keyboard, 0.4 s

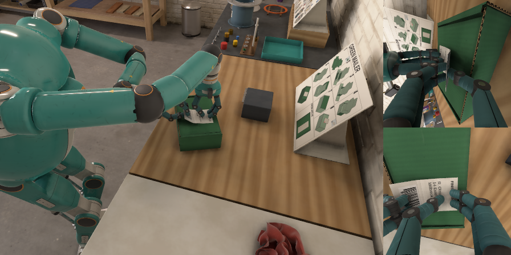R 63 649 750, 0 100 0, 99 0 13, 9, tips 0 -14 146, 12 13 147, -12 13 147. L -14 641 740, 87 47 11, -47 88 -6, 0, tips 0 7 142, 12 -6 144, -12 -6 144. Base. Camera 742, 1 70 72, 100 -1 0

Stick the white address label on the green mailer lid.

R> d1 f4 x1
